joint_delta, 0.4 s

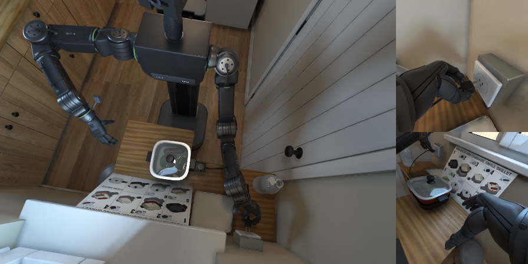R joints 102 91 -110 133 95 -41 22, 382 -227 195, -17 38 -91, 91 41 0, 81, tips 13 -10 103, 18 89 104, 3 89 105, -10 90 102, -24 88 86. L joints 37 12 5 82 -27 -76 90, 666 411 166, 65 2 -76, -2 -100 -4, 21, tips 13 -22 105, 19 -57 105, 6 -56 106, -9 -36 47, -18 -35 43. Torso joints 760. Base. Camera 581 132 1007, -30 1 -95, -15 99 6

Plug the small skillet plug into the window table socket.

Rt500500500m500500500l501499500 L504500499492499504502485t501487497i499505499m500507498r500500500l500500500 B500500500
